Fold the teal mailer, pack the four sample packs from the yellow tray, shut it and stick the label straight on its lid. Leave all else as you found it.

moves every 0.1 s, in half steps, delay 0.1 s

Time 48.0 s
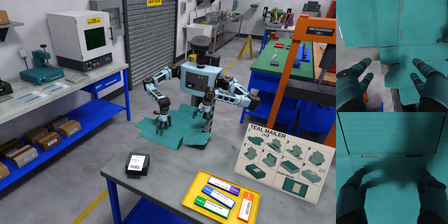C530 R496732584500600500551500586112t519434631i519566631m481566631r481434631e465674654 L563705580485599509415483550085t518550631i519449631m481450631r481550631e645670578

L511570506
L507576505
L503582505
Rr500503501 L500576502
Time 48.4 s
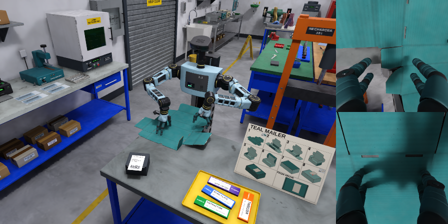C530 R496732584500600500551500586112t519434631i519566631m481566631r481434631e465674654 L564716580485599509415483550085t518550631i519449631m481450631r481550631e648673580

L498560502
L491538505
L484518512
L475506517
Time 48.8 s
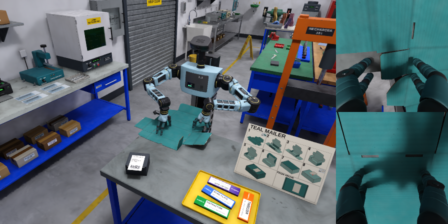C530 R496732584500600500551500586112t519434631i519566631m481566631r481434631e465674654 L564727580485599509415483550085t518550631i519449631m481450631r481550631e648676581

Ri500498501 L466500521
Rt500502501i500498501 L462488523
Ri500498500 L460472524
Rm500496502r500504501 L455456528502500502500
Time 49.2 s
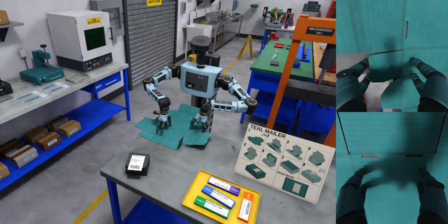C530 R496732584500600500551500586112t519434631i519566631m481566631r481434631e465674654 L559727583486599509415483550085t518550631i519449631m481450631r481550631e644678579

L446444534503500505500i500502500
Rt499502500 L435444541506500511500
Rm500496502 L428452546509502518500i500502500
L422472547513500522500
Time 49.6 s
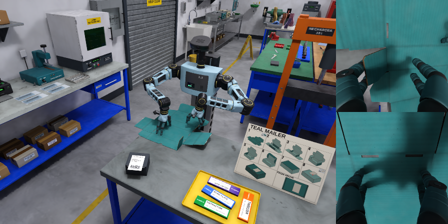C530 R496732584500600500551500586112t518434631i519566631m481567631r481434631e465674654 L549718589482598511416479549085t518550631i519449631m481449631r481550631e633678575

Rr500503501 L420498547515500524500
Rt500502501i500497501 L427526542513500522500i500502500
L440548534
L460550524505500509500m500502500
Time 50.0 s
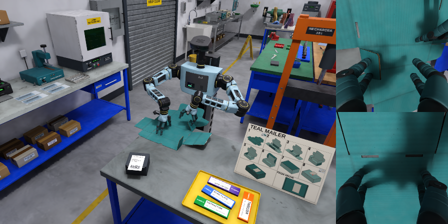C530 R496732584501600500551500586112t518434631i519566631m481567631r481434631e465674654 L538717595472594517419467548085t518550631i519449631m481449631r481550631e628681575

L480534513
Ri500498502 L499506504500500500500m500501501
Rr500503502 L515472492497500495500m500500501
Rm500495501 L534454479492500489500m500499500
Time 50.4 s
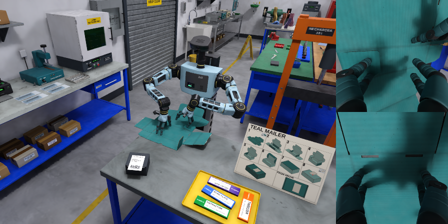C530 R496732584501600500551500586112t518434631i519566631m481566631r481434631e465674654 L533723598469593519420464547084t518550631i519450631m481450631r481550631e625684576

Ri500497501 L554454466487500478500i500500501e514456488
L569468458482500471500i500499500
R500510502t501502501 L578486455479500465500
L575508457481500465500
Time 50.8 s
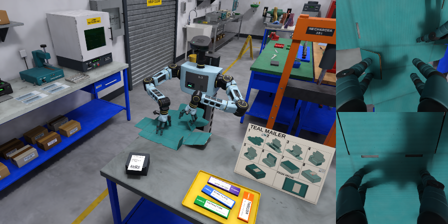C530 R496732584501600500551500586112t518434631i519566631m481566631r481434631e465673654 L541717594478597513417474549084t518550631i519450631m481449631r481550631e627679574

Rr500504501 L571530460482500469500
L553534470487500476500
Rm500496502 L533526483
Rt500502501
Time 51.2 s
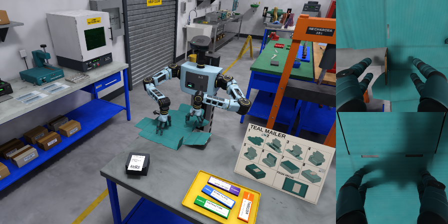C530 R496732584500600500550500586112t519434631i519566631m481566631r481434631e465673654 L553720586496600503414495551085t518550631i519449631m481449631r481550631e631676575

L504504499
hold
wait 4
Rt499502500 L498500500
hold
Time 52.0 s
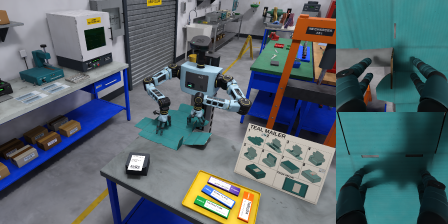C530 R496732584500600500551500586112t519434631i519566631m481566631r481434631e465673654 L554721586498600502414497551085t518550631i519449631m481449631r481550631e631676575

hold
L498500502
Ri500496501
hold
R499506504t500501501r500503501 Lt500494500i500506500m500506500r500495500
R494486515 L498500500t500488500i500512500m500512500r500489500
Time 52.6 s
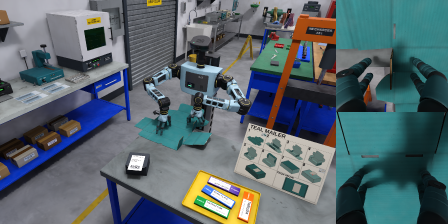C530 R496732584501600500551500586112t518434631i519566631m481566631r481434631e465673654 L554721586498600502414497551085t518550631i519450631m481449631r481550631e631676574

R487466530 L496498497t500488500i500512500m500512500r500489500
R470466562t500502501m500496501 L496498499t500489500i500512500m500512500r500489500
R456478590t500499500i500502500m500501500r500499500 Lt500488500i500512500m500512500r500489500
R445494609m500503499 Lt500488500i500512500m500512500r500488500
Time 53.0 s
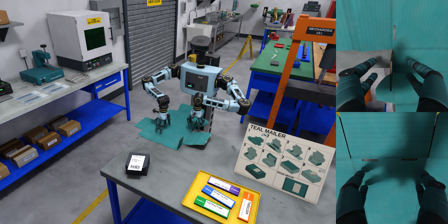C530 R493728590500600500551500586112t518435632i519563632m481562633r481437632e459672662 L553721585498600502414497551057t518536631i519463631m481462631r481538631e630676574

R443506611r500498499 Lt500488500i500512500m500512500r500488500
R457524583 Lt500487500i500512500m500512500r500488500
R476536551m500502499 Lt500494500i500512500m500512500r500487500
R492532523r500499500 Lt500494500i500505500m500505500r500494500
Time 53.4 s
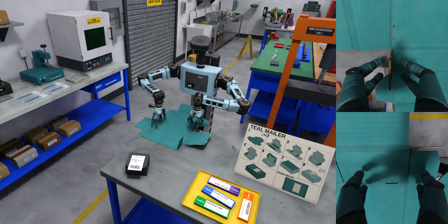C530 R485730605500600499551501586112t518434631i519566632m481565632r481435631e452673676 L553721586498600502414497551028t518520631i519477631m481476631r481524631e630676574

R499518510 Li500505500m500505500r500494500
Lt500494498i500506498m500506498r500493498
Lt500487495i500519492m500520492r500480492
Ri500501499 Lt500496499i500506498m500506498r500494498
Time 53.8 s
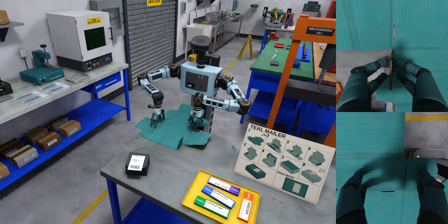C530 R485732607501600500551500586112t518433631i519566632m481565631r481433631e452673677 L554721585498600502414497551015t518515630i519484630m481484630r481516631e630676574

Rt501502500 Lt500504502i500497502m500497502r500504502
Lt500505502i500493503m500493503r500506503
Rr500501500 Lt500491496i500513495m500513495r500486494
L498500502t500477488i500532481m500532481r500467480
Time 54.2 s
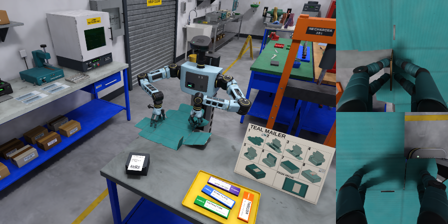C530 R485732607501600500551500586112t519433630i519566631m481566631r481433631e452673677 L553721585498600502414497551011t518514631i519486630m481486630r481513630e630676574

Lt500498501i500501501m500502501r500498501
Rt500502501r500502501 Lt500500501i500504499m500504499r500495498
Ri500501500m500501500 Lt500488494i500521488m500521488r500478487
Lt500477484i500535472m500535472r500464471
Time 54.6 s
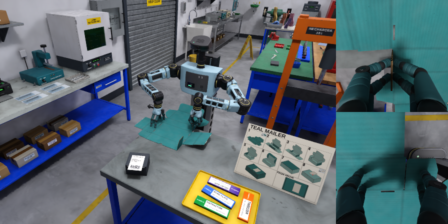C530 R485732607501600500551500586112t519433630i519566631m481566631r481433631e452673677 L553721585498600502414497551000t518508629i519492629m481492629r481508629e630676574

Rm500502499 L500500502t500476483i500536470m500536470r500463469
Lt500477485i500535471
Rt500503501 Lt500478485
hold
Rm500501500 L500498502
Rr500502501
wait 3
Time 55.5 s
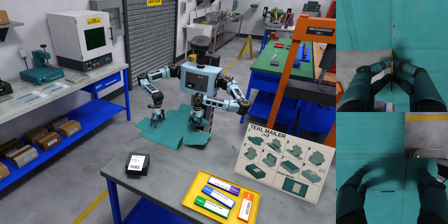C530 R485732607501600500551500586112t519434631i519566631m481567631r481434631e452673677 L553721585498600502414497551000t518506628i519494628m481494628r481506628e630676574

Rt500502502 L495460505495500493500
L491422509490500486500e450454484
L480392513487500480500e428416479
Re500502500 L471386518485500478500e418388484
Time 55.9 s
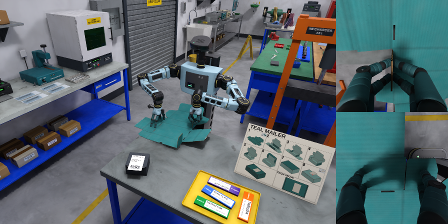C530 R485732607500600500551500586112t518434632i519566631m481566631r481434631e452673677 L552712586503600499414503551000t518506628i519494628m481494628r481506628e624671572

L462386523485500476500e410372495
Rt500503500r500502501 L456388526485500476500e407362510
Rm500499500 L449392531487500476500e403360528
L440396536487500478500e400360548
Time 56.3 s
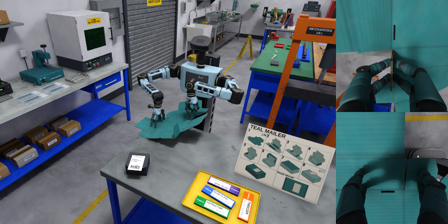C530 R484732607501600500551500586112t518434631i519566631m481567631r481434631e452673677 L546696589515599492415517550000t518506628i519494628m481494628r481506628e613655572

L431400540485500478500e395366567
Ri500500501 L424404545485500478500e392376587
Rm500499501 L420412549487500480500e392394601
L424426547489500482500e401418605
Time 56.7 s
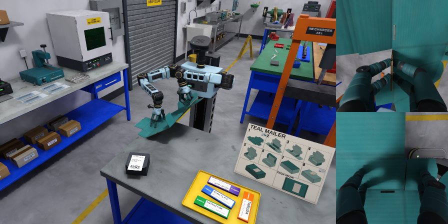C530 R484732607501600500551499586112t518434631i519567631m481567630r481434631e452673677 L533678597530594484419534548000t518506628i519494628m481494628r481506628e591628585

L446452534492500489500e430450578
Rt500502501 L475480517e467476542
L517516494e513482506
Ri500500499m500498501r500503500 L548546475t500479486e546488479
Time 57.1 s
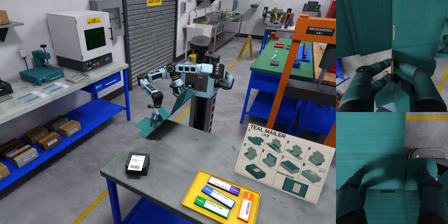C530 R484732607501600500551499586112t518434631i519566632m481567631r481434631e452673676 L527673600535592481421540547000t518506628i519494628m481494628r481506628e584621595

Rt501502501 L566570465e558500464
Ri500499499 L566582463
R501504504 L562590465
R501494504t500502501r500502501 L557596468
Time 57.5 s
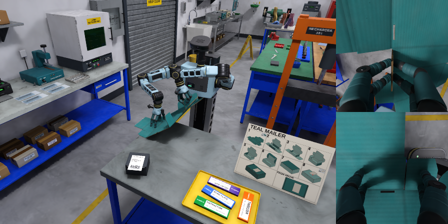C530 R485732607501600500551499586112t519434631i519566631m481566631r481435631e452673677 L538686594535592480421540547000t518506628i519494628m481494628r481506628e593622589

R499478504m500498501 L551604473
R499460504r500501501 L544608476
R500442502t500499500r500499500 L537610483
R502430500m500501499r500498500 L530612490
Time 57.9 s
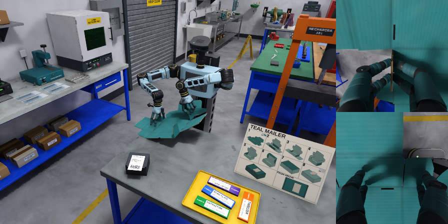C530 R484726607501600500551500586112t519435632i519565631m481565632r481436631e451671677 L545703590535592481421540547000t518506628i519494628m481494628r481506628e597629583

R502426498t500499499 L521610493
R500426498 L515602494501500504500
R500434500 L520568491513500522500
R501446504500492500500 L528532488526500544500
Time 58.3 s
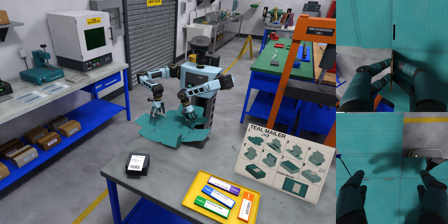C530 R484715607500600500551500586112t519435631i519565631m481566631r481434631e451667676 L548720588532593482420537547000t518506628i519494628m481494628r481506628e597636579

R507462521496460497500 L535504483534500560500
R514478539494424497500 L535496483533500562500
R516488553491396495500 L524494489524500544500
R513496561491384495500
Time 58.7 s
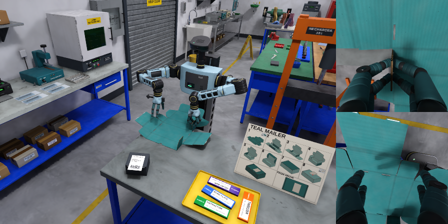C530 R486710612502600497519503598112t519435631i519565631m481566631r481434631e449665681 L553721586501600499414501551000t518506628i519494628m481494628r481506628e624641575

R511498560491380495500 L502498500
R510498556491386495500
R508498540493418495500
R507498521496456497500
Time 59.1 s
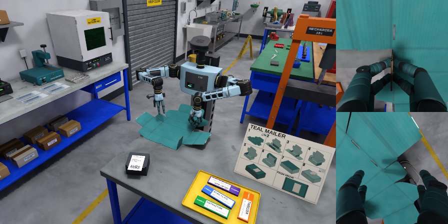C530 R487709620508600495462508592112t519435631i519565631m481566631r481434631e448666689 L553721586498600502414497551000t518506628i519494628m481494628r481506628e626642575

hold
Lt500479488m500535470r500464469
hold
hold
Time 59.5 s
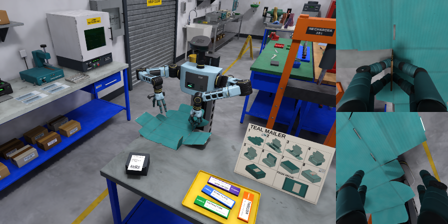C530 R488709622509599495451509587112t519435631i519565631m481566631r481434631e447666692 L553721585498600501414497551000t518506628i519494628m481494628r481506628e626642575

R502498502500500500500
hold
L504500503502500500500
hold
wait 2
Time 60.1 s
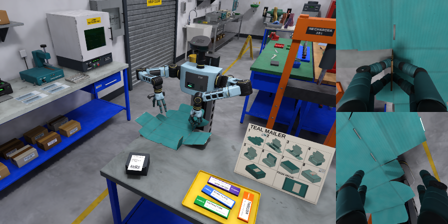C530 R488709622509599495451509587112t519435631i519565631m481566631r481434631e447666692 L553721586498600502414497550000t518506628i519494628m481494628r481506628e627642575

R501504504498492500500t500506500i500493500m500493500r500506500 Lt500484491i500528480m500529479r500471479
R501510506498486500500t500512500i500487500m500487500r500512500 L502498500t500494497i500511494m500511494r500489494
R501514506496480499500t500512500i500487500m500488500 L502488500t500501500i500499500m500499500r500501500
R503514507496480499500t500506500i500495500m500494500r500510499 L502472500t500503500i500497500m500497500r500503500
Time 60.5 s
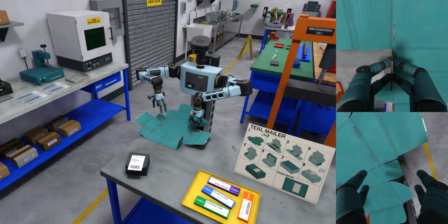C530 R488710622509599495447510584098t519443631i519557631m481557631r481441632e447666692 L553721586498600502414497551000t518507628i519493628m481493629r481507629e627642575

R503514505496478499500t500504500i500496500m500495500r500503499 L502442500t500505500i500495500m500495500r500505500
R505514505496478499500r500504500e499498508 L502416500t500520502i500480501m500480501r500520501
R503514505496478499500t500509501i500485501m500486501r500512502 L504412501t500532502i500468502m500468502r500532502
R503514505494478499500t500501500i500498500m500499500r500502500 L498426498500492500500t500539502i500461502m500461502r500539502
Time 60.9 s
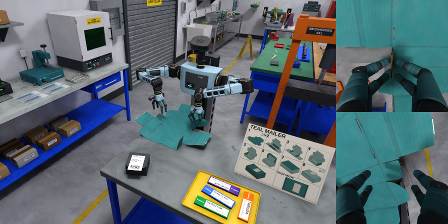C530 R488713623511599494437512577087t519449631i519552631m481551631r481448631e447667694 L554711585497600502414497550022t518520630i519482630m481482630r481518630e629639576

R503514505496478499500i500501500 L470454481500454498500t500539501i500459501m500459501r500541501
R503514505496478499500 L441480463501408496500t500525500i500470500m500470500r500530500e435476500
R502514502496478499500 L419496449501374496500t500514499e411476501
R501514504494478499500 L410502442501358496500i500492499e400478505
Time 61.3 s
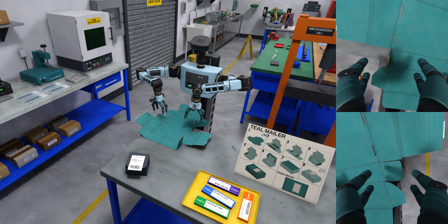C530 R489715623512599493426514566084t519450631i519550631m481550631r481450631e447667696 L546704580499600502401498512111t518564631i519437632m481436632r481564632e622634577

R503514507494478499500 L407504444498352498500e398488507
R505514507496480499500 L407508444498354498500e395498511
R505514507496480499500 L416532451498368498500e399512511
R503518505496480499500 L429562459498388500500
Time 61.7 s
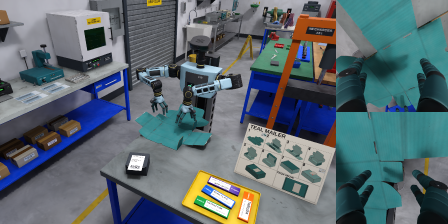C530 R489718624513599492419516557084t519450631i519550631m481550631r481449631e447668697 L532706571500600502423501436112t518566631i519434631m481434631r481566631e605633578

R504538503 L455598473498426500500
R504556499498492500500 L481620489
R506558499 L498620498498486502500
R507544497 L504600499
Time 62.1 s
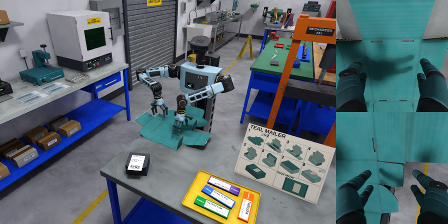C530 R489724624514599491416517551085t519450631i519550631m481550631r481449631e447670698 L526720568501600502447502415112t518566631i519434631m481434631r481566631e597639578

R511526496 L504564501
R520514491
R528504486 L502512502
R535496479
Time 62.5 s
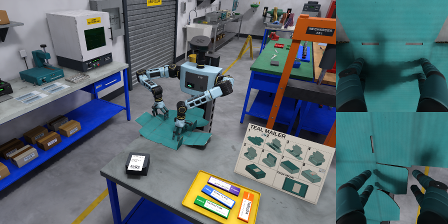C530 R491729623514599491416517551085t519450631i519550631m481550631r481449631e448672696 L526730568500600501448500414112t518566631i519434631m481434631r481567631e595644577

R540482476 L502508500
R544464474 Lr500499500
R553450470497500495500
R560444464495500491500m500496501 Li500501500
